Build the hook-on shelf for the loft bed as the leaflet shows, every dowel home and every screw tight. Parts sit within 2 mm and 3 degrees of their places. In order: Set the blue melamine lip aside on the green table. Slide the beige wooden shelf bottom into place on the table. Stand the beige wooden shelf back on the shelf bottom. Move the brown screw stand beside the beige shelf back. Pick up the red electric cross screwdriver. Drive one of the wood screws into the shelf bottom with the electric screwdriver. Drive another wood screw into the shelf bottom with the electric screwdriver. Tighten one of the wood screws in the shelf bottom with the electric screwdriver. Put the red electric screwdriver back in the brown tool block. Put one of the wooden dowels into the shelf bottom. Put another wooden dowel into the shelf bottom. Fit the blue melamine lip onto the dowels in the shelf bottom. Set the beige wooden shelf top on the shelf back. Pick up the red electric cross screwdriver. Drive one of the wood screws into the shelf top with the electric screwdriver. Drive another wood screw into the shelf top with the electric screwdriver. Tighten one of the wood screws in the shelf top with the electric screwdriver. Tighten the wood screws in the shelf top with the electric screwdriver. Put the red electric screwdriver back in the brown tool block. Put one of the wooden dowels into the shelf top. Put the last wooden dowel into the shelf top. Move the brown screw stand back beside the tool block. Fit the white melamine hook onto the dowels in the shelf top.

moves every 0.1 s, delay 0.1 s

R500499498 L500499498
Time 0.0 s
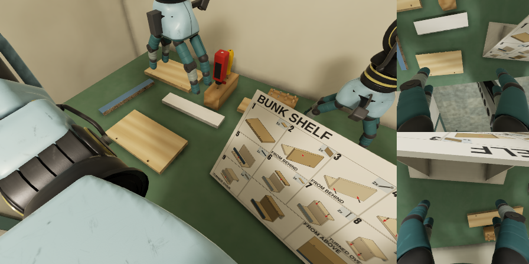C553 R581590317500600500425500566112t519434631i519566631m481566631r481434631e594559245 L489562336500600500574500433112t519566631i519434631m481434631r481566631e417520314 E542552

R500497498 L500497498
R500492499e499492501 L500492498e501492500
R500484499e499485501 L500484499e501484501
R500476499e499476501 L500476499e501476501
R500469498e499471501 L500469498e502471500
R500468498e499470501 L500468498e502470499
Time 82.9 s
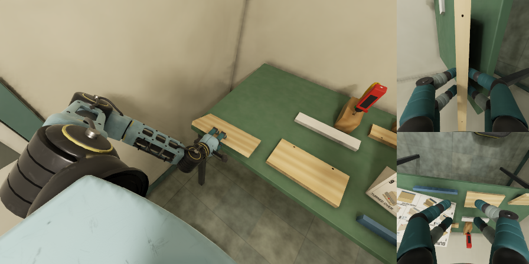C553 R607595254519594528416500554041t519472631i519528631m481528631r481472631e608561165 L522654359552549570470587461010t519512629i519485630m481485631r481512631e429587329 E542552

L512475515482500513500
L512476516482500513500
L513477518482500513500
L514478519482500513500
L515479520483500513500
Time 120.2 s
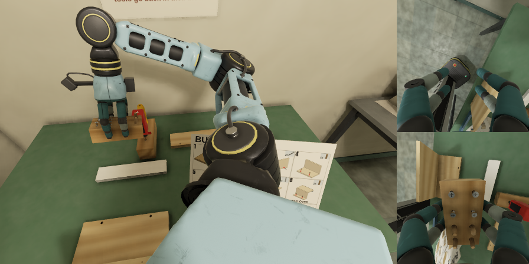C546 R446586331493597475468522592053t519466630i519535631m481535631r481466631e520562356 L398598209500600499455500589048t518532631i519468631m481468631r481532631e419560137 E430546

R469505435506497500500
R470512437507497499500e438503486
R471519439509498499500e441500482
R472527442511498498500e443496478
R474533446513499498500e445494474
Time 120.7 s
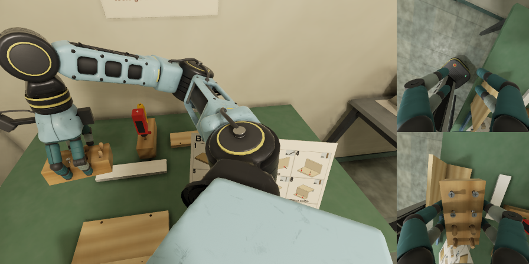C546 R433589306496599484464514592053t519466630i519535631m481535631r481466631e494565352 L399597209500600499455500589048t518532631i519468631m481468631r481532631e419560137 E430546

R480534455512499498500
R485530466511500498500e463496477
R492519480
R497509491
hold
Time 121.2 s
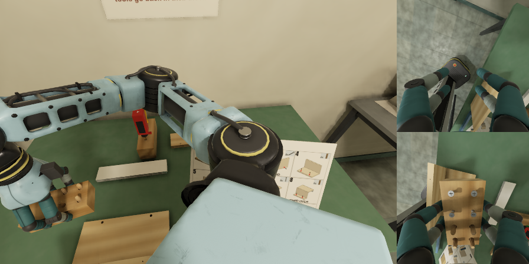C546 R424602289500600501464499593053t519466630i519535631m481535631r481466631e476563343 L399598209500600500455500589048t518532631i519468631m481468631r481532631e419560138 E430546

hold
hold
hold
hold
hold
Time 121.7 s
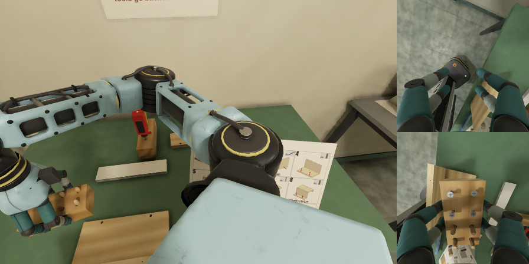C546 R424603288500600501464499593053t519466630i519535631m481535631r481466631e475563343 L399598209500600500455500589048t518532631i519468631m481468631r481532631e419560137 E430546

R501500501
hold
hold
hold
R502499500
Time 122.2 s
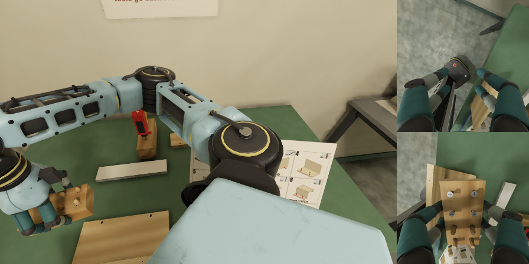C546 R424603289500600501464499593053t519466630i519535631m481535631r481466631e476564343 L399598209500600500455500589048t518532631i519468631m481468631r481532631e419560137 E430546

B504505497
B510513493
B518523487
B525531482
B532539478
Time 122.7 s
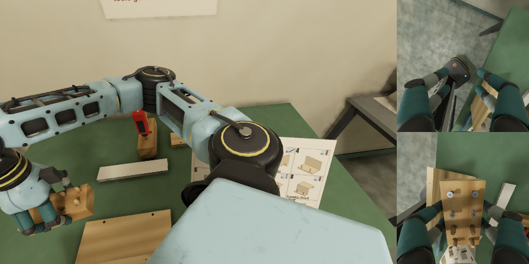C547 R423603288499600500464500593053t519466630i519535631m481535631r481466631e474564342 L398597209499600499455500589048t518532631i519468631m481468631r481532631e417560137 E430546

B537546475
B541551472
B544553470
B545554469
B544554469
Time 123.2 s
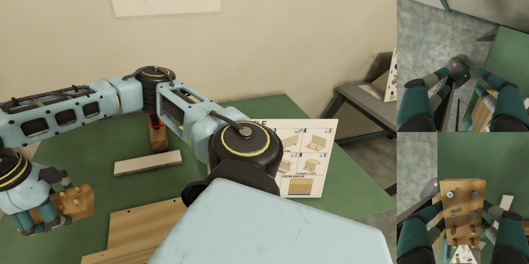C546 R424603289500600501464499593053t519466630i519535631m481535631r481466631e475564343 L398598209500600500455500589048t518532631i519468631m481468631r481532631e419560138 E430546

B542551471
B538547474
B533541477
B527534481
B521525486
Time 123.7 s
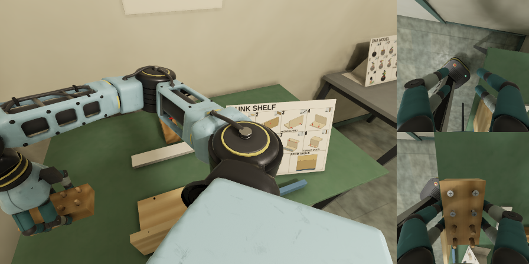C546 R425603289500600501464499593053t519466630i519535631m481535631r481466631e477564343 L399598209500600500455500589048t518532631i519468631m481468631r481532631e420560138 E430546

B513516491
hold
hold
hold
hold
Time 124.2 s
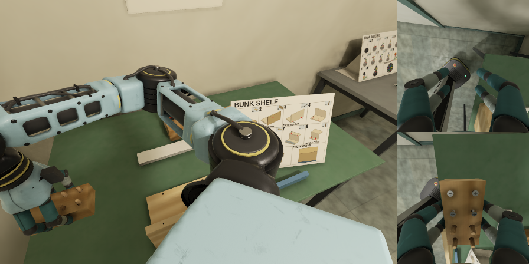C546 R425603289500600501464499593053t519466630i519535631m481535631r481466631e477564343 L399598209500600500455500589048t518532631i519468631m481468631r481532631e420560138 E430546

hold
hold
hold
hold
hold
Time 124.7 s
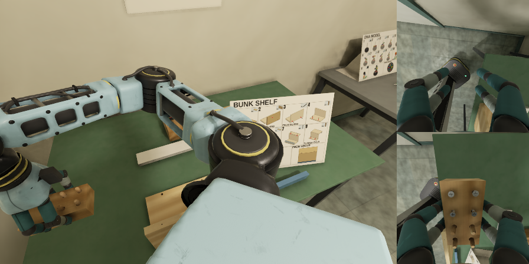C546 R424603289500600501464499593053t519466630i519535631m481535631r481466631e476564343 L399598209500600500455500589048t518532631i519468631m481468631r481532631e419560138 E430546

hold
hold
hold
E509503
E533511
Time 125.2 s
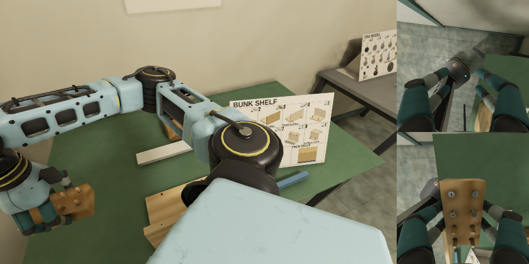C546 R424603289500600501464499593053t519466630i519535631m481535631r481466631e476564343 L399598209500600500455500589048t518532631i519468631m481468631r481532631e419560138 E431546

E567523
E602535
E627544
E639548
E634546
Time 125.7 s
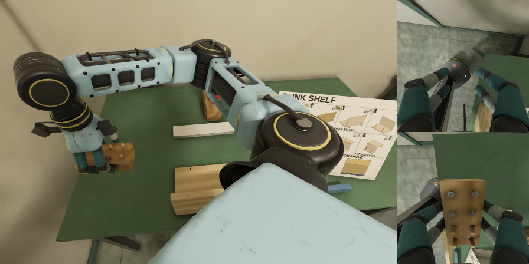C553 R448601311500600501497499600053t519466630i519535631m481535631r481466631e515561345 L397595245500600500488500599048t518532631i519468631m481468631r481532631e392558171 E450553

E614539
E580527
hold
hold
Rt500531491i500453478m500453478
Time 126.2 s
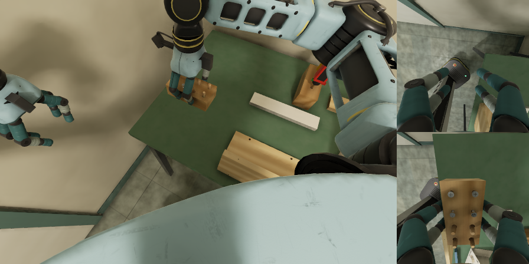C564 R497598329500600501550499587053t519466630i519535631m481535631r481466631e572558322 L419592298500600500542500591048t518532631i519468631m481468631r481532631e376555238 E482563

hold
hold
hold
hold
R501510499
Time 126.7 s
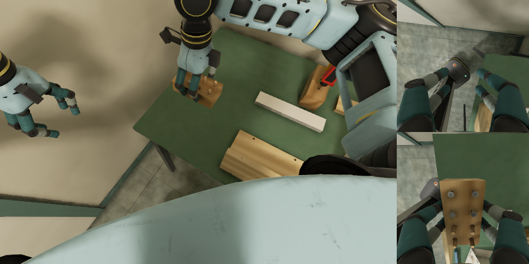C565 R499598329500600501552499585053t519466630i519534631m481534631r481466631e574558321 L421592300500600500544500590048t518532631i519468631m481468631r481532631e376555241 E483564

R501523500
R502541501
R503552502
R503560500500500499500
R502563499
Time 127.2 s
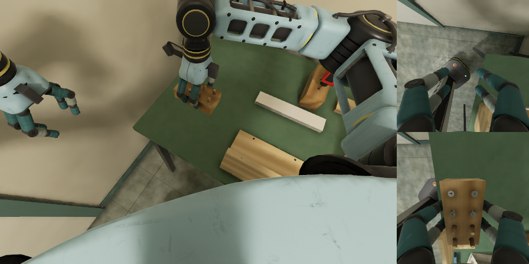C564 R499609329500600500552499585053t519466630i519534631m481534631r481466631e575563320 L421592300500600500544500590048t518532631i519468631m481468631r481532631e376555241 E483564

R502564498e500523495
R503563498501499500500
R503560499
R503556500
R502548500
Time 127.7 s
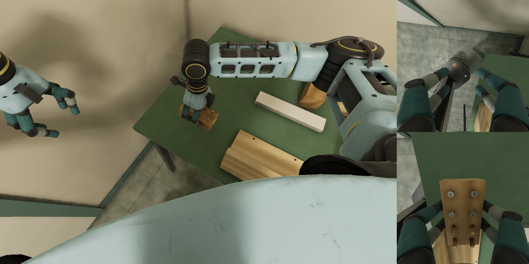C565 R500635329502600500551499586052t519466630i519534631m481534631r481466631e575573318 L421592300500600500544500590048t518532631i519468631m481468631r481532631e376555241 E483564

R501539500
R500529499
R500520499
R500512499
hold
